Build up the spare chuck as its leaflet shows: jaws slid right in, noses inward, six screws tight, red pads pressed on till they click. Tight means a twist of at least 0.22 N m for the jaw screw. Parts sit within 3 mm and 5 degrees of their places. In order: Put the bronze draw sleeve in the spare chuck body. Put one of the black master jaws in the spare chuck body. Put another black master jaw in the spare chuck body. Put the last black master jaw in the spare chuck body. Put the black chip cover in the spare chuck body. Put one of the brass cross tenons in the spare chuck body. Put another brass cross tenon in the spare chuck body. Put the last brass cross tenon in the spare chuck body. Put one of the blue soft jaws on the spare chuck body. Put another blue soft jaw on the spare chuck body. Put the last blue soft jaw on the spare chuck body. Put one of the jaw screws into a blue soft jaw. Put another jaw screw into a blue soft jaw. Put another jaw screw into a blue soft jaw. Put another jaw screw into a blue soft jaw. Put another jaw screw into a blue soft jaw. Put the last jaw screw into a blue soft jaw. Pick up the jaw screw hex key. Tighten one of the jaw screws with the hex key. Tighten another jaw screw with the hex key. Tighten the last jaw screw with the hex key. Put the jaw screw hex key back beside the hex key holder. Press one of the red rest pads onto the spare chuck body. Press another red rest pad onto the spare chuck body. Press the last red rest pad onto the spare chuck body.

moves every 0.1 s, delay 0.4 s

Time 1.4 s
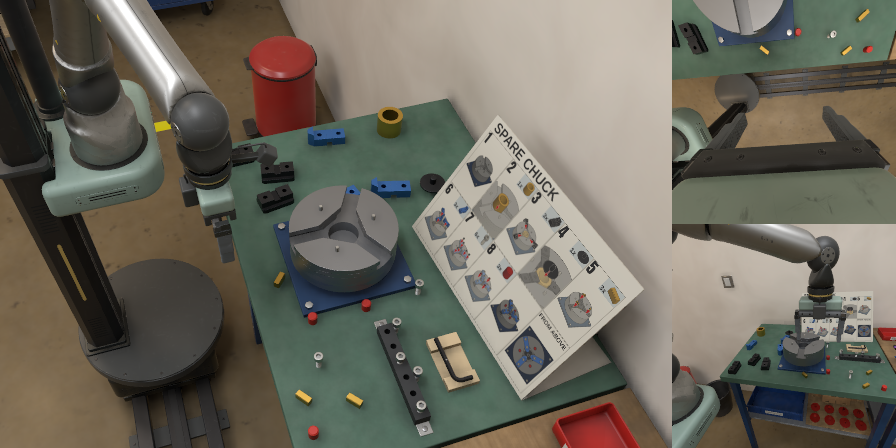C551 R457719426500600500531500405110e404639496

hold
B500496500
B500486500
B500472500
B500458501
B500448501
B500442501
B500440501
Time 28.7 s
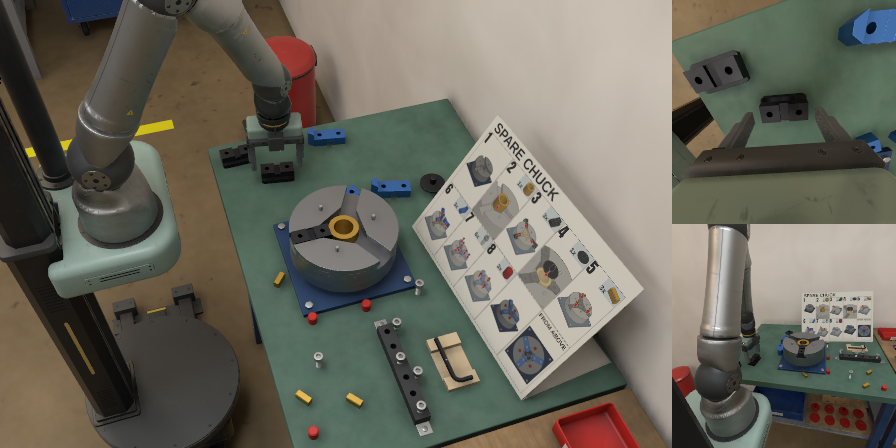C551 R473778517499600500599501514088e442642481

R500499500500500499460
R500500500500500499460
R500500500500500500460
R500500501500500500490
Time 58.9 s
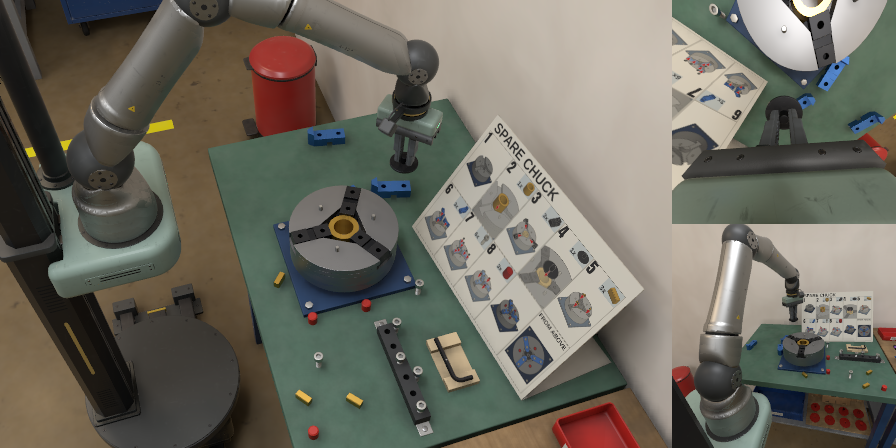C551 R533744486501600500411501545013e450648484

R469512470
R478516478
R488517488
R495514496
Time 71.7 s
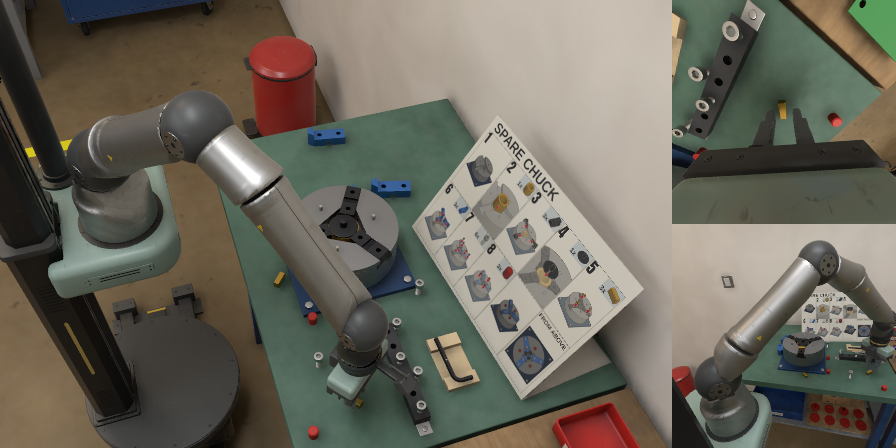C551 R513777383500600500446500416025e456666429

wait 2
R500505500
R500510501
R500512501
R500510501
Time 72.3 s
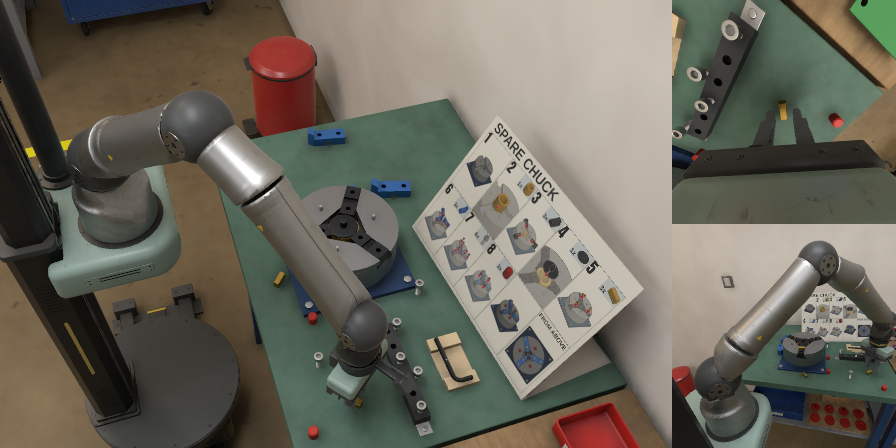C551 R513777383500600500445500416025e456665429

hold
R500502500500499500500
R500500500500499500475
hold
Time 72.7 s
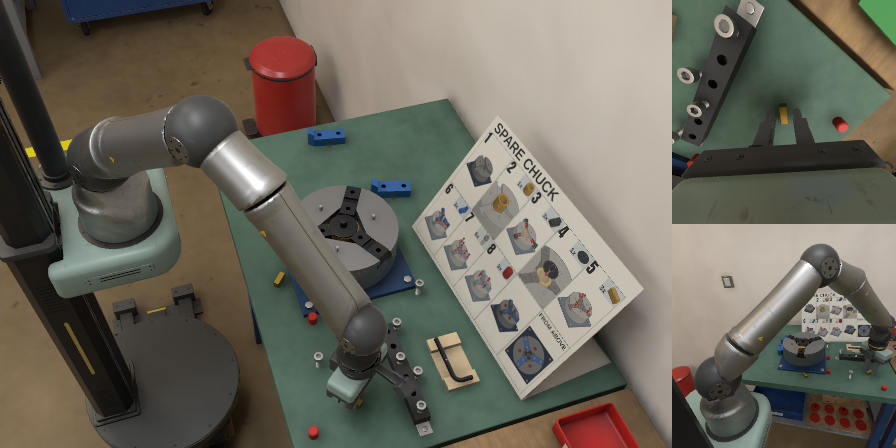C551 R513782383500600500445500416025e457667428

hold
hold
hold
hold
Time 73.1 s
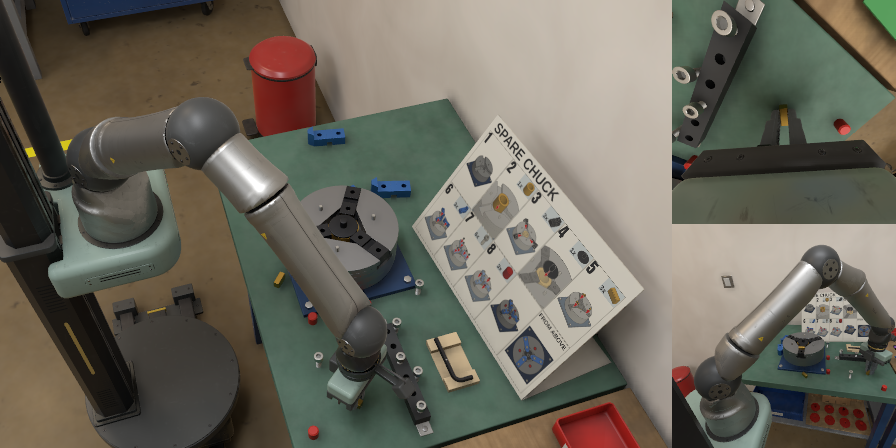C551 R513782383500600500446500416011e458668428

R500491501
R500481505500498500500
R501474517500490500500
R503472530500482500500
R505473544500474500500
R506476555500467500500
R506477559500465501500
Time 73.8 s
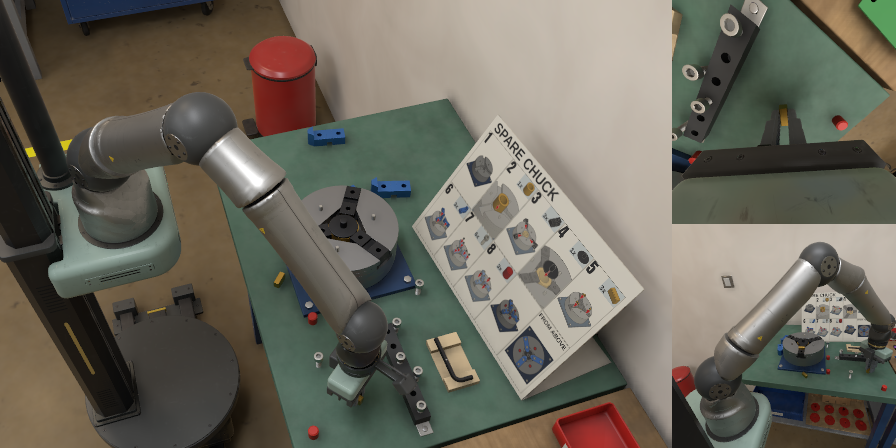C551 R513777385500600500449500414011e455663431

R506477560501464501500
R506477560501464500500
R506477560500465500500
R506477558500466500500e489489516
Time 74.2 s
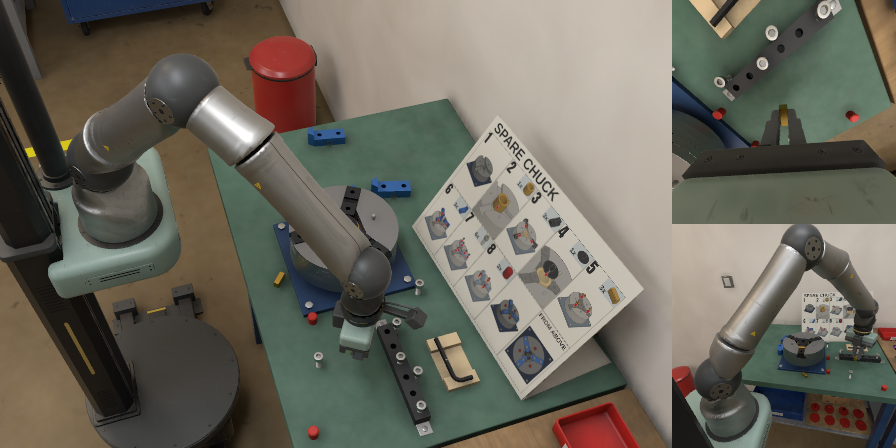C551 R515765406500600499489499401011e449653441

R506480554501468501500
R504489545501473501500
R503499535500479500500
R502508520500488500500
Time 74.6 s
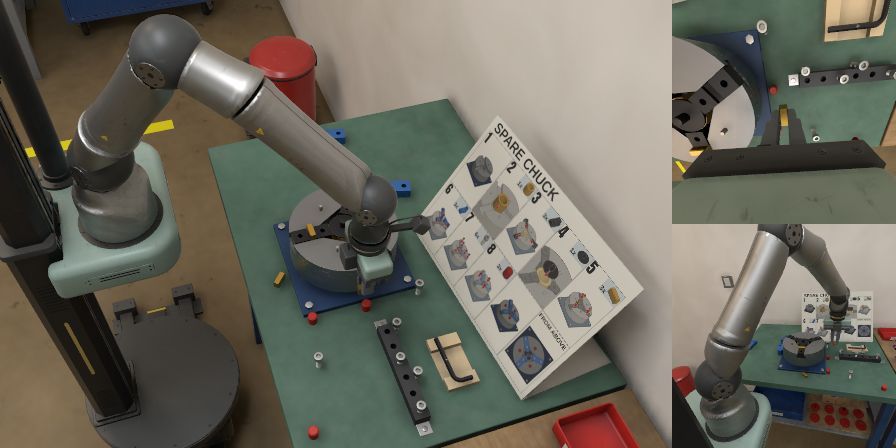C551 R518756429500600499537499407011e445648448

R501512507
R501510501501499500500
hold
hold
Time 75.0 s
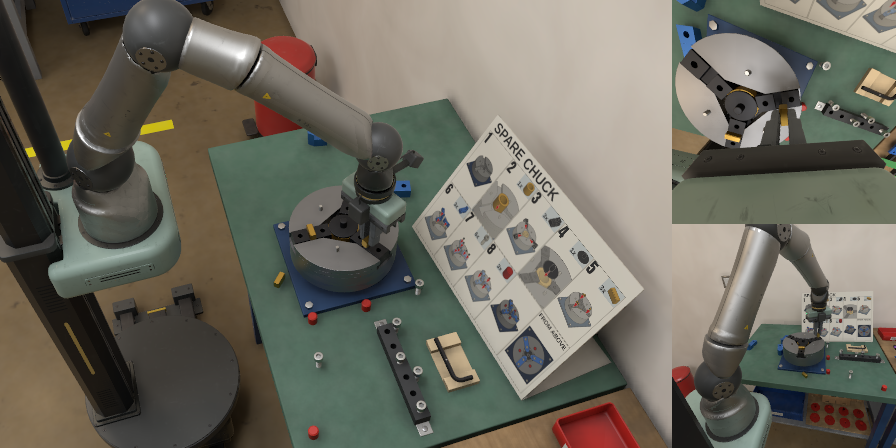C551 R520752450500600499573500432011e444646453

hold
hold
hold
hold
